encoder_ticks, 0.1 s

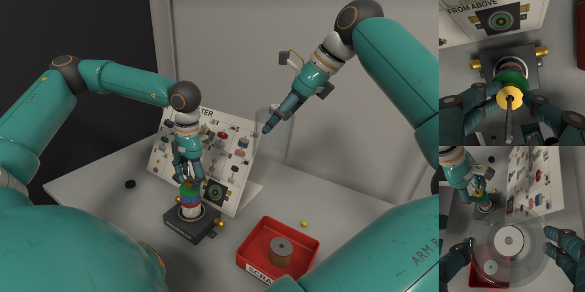R joints 118 66 -56 82 122 -94 57, 518 -122 339, 3 50 -86, 100 -5 1, 82, tips 0 -53 145, 12 47 146, -12 46 147. L joints 128 55 -86 112 -67 83 -30, 412 61 157, -1 0 -100, -37 -93 0, 23, tips 0 20 145, 12 -20 146, -12 -21 146. Torso joints 427. Base. Camera 0 -261 563, 76 43 -50, 49 -87 0
3387,2797,1413,2981,3433,980,2696,82,0,-53,145,12,47,146,-12,46,147,3506,2677,1070,3317,1280,2991,1702,23,0,20,145,12,-20,146,-12,-21,146,427,0,0,2048

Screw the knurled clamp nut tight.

3384,2797,1412,2981,3433,980,2694,67,0,-33,145,12,32,146,-12,31,146,3465,2674,1123,3315,1260,3027,1377,9,0,0,136,12,-5,141,-12,-6,141,427,0,0,2048
